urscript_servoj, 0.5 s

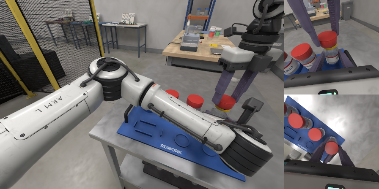R joints 113 22 -96 68 -71 101 -159, 535 -138 144, -1 -1 -100, 44 -90 1, 57. L joints 96 -7 -103 96 34 -86 103, 534 -140 58, 86 -14 -49, -16 -99 -1, 57. Torso joints 205. Base. Camera 152 29 389, 76 27 -60, 34 -94 0
servoj([1.9754, 0.3802, -1.6839, 1.1919, -1.2370, 1.7561, -2.7761]) # right
rq_move(141) # right
servoj([1.6734, -0.1212, -1.7958, 1.6840, 0.5848, -1.4970, 1.8002]) # left
rq_move(142) # left
set_torso([0.205])
set_base([0.000, 0.000, 0.0000])

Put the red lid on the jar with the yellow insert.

servoj([1.9432, 0.4070, -1.6983, 1.2306, -1.2560, 1.7172, -2.6950]) # right
rq_move(161) # right
servoj([1.6734, -0.1216, -1.7961, 1.6829, 0.5852, -1.4967, 1.7996]) # left
rq_move(161) # left
set_base([0.000, 0.000, -0.0004])
